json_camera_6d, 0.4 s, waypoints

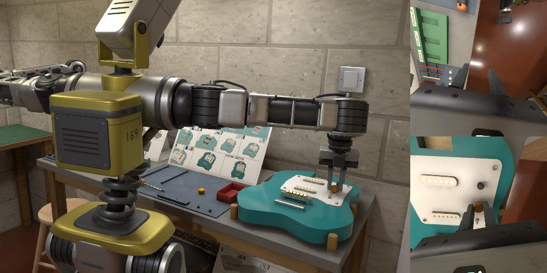R 406 156 1096, -1 97 26, 95 9 -28, 21. L -453 -34 1269, -2 97 26, -58 20 -79, 44. Base. Camera 503, 1 -97 -26
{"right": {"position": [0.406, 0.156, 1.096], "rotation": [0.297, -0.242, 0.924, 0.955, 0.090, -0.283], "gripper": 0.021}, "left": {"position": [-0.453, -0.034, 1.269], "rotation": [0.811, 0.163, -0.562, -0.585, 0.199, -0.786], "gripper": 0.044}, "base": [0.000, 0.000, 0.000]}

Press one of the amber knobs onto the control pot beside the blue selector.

{"right": {"position": [0.406, 0.158, 1.096], "rotation": [0.307, -0.244, 0.920, 0.952, 0.091, -0.294], "gripper": 0.036}, "left": {"position": [-0.454, -0.034, 1.269], "rotation": [0.810, 0.161, -0.564, -0.586, 0.199, -0.785], "gripper": 0.044}, "base": [0.000, 0.000, 0.000]}
